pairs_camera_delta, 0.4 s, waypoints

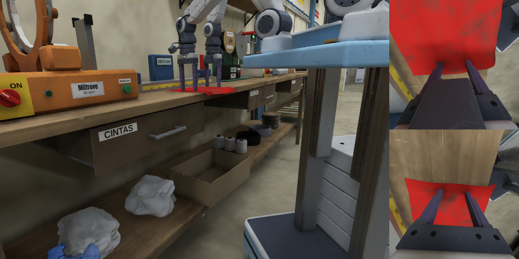R 89 -220 1103, 3 96 26, 79 14 -60, 56. L -24 -177 963, 4 96 26, 79 13 -60, 56. Camera 707, -3 -96 -26

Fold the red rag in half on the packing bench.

R: position x=+0 y=+4 z=+1 | L: position x=+0 y=+4 z=+1
